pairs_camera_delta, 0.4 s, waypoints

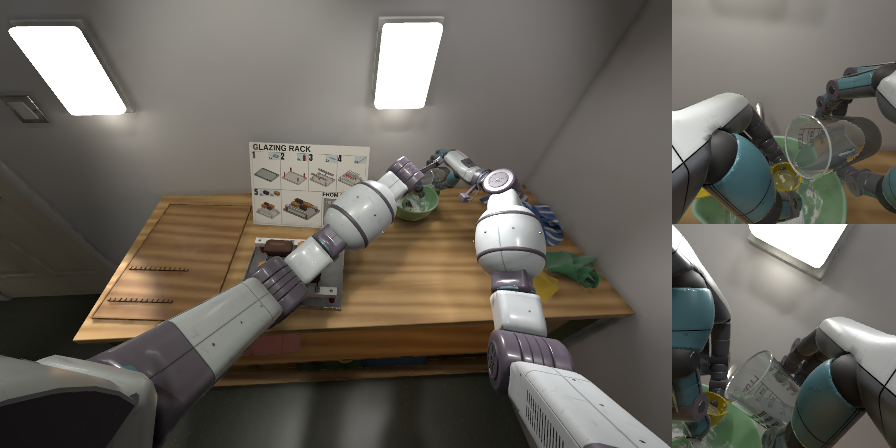R 358 -178 924, -24 13 96, -25 -97 7, 56, tips 22 18 153, 34 94 155, 9 94 154. L 289 -124 926, 56 43 71, 31 69 -66, 16, tips 23 -31 153, 23 -82 155, 9 -55 84. Base. Camera 726, 0 -68 -73

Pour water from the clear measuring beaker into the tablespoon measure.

R: position x=+0 y=+0 z=+0 rotation rx=-0.3 ry=-0.5 rz=+0.4 grip=-14 thumb thumb_x=+1 thumb_y=+17 thumb_z=-2 index index_x=-2 index_y=-9 index_z=-1 middle middle_x=+0 middle_y=-8 middle_z=-2 | L: position x=+0 y=+0 z=+0 grip=-16 thumb thumb_x=+0 thumb_y=-4 thumb_z=-1 index index_x=+0 index_y=+4 index_z=-1 middle middle_x=+0 middle_y=+0 middle_z=+0 | base forward=+0 left=+0 turn_left=-0.1
